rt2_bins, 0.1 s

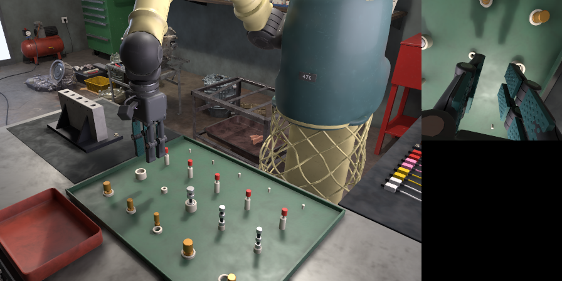R 806 -169 112, -1 -1 -100, -17 -99 1, 30. Camera 1323 344 522, -74 -48 -48, -55 84 0

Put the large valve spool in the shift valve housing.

0 133 145 124 128 128 128 186
